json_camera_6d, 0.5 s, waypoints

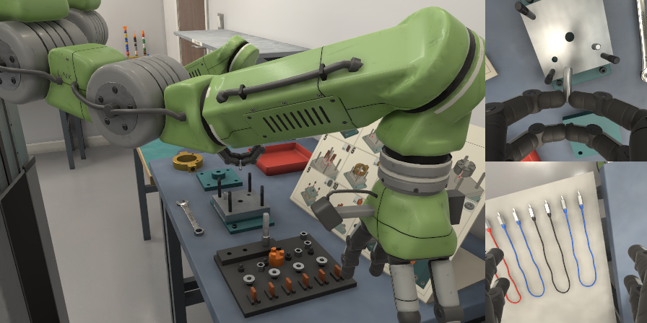R 155 156 434, 1 92 38, -14 -37 92, 126, tips 18 -74 147, 18 74 147, -18 74 147, -18 -74 147. L -5 5 1003, 2 92 38, -100 2 -2, 2, tips 18 9 130, 18 -8 131, -18 -6 130, -18 5 130. Base. Camera 481, -1 -93 -38
{"right": {"position": [0.155, 0.156, 0.434], "rotation": [-0.990, 0.063, -0.127, -0.142, -0.375, 0.916], "gripper": 0.126, "thumb": [0.018, -0.074, 0.147], "index": [0.018, 0.074, 0.147], "middle": [-0.018, 0.074, 0.147], "ring": [-0.018, -0.074, 0.147]}, "left": {"position": [-0.005, 0.005, 1.003], "rotation": [0.023, 0.383, -0.923, -1.000, 0.024, -0.015], "gripper": 0.002, "thumb": [0.018, 0.009, 0.130], "index": [0.018, -0.008, 0.131], "middle": [-0.018, -0.006, 0.130], "ring": [-0.018, 0.005, 0.130]}, "base": [0.000, 0.000, 0.000]}

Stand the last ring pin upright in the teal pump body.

{"right": {"position": [0.155, 0.156, 0.434], "rotation": [-0.990, 0.063, -0.127, -0.142, -0.375, 0.916], "gripper": 0.126, "thumb": [0.018, -0.074, 0.147], "index": [0.018, 0.074, 0.147], "middle": [-0.018, 0.074, 0.147], "ring": [-0.018, -0.074, 0.147]}, "left": {"position": [0.006, 0.006, 0.991], "rotation": [-0.681, 0.293, -0.671, -0.732, -0.250, 0.634], "gripper": 0.000, "thumb": [0.018, 0.004, 0.127], "index": [0.018, 0.001, 0.125], "middle": [-0.018, 0.002, 0.125], "ring": [-0.018, -0.003, 0.125]}, "base": [0.000, 0.000, 0.000]}
